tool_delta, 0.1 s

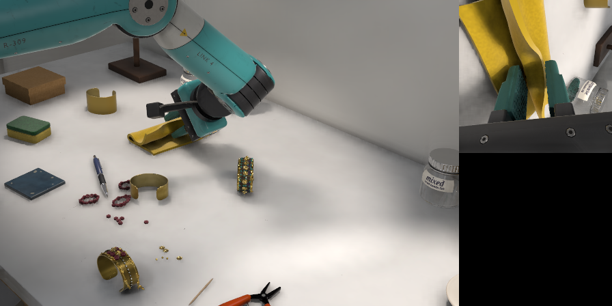R -79 549 1149, -51 65 56, -43 -76 48, 24. Camera 583, 1 47 88, 100 -3 0

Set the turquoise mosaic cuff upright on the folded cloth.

R500500487500500500503
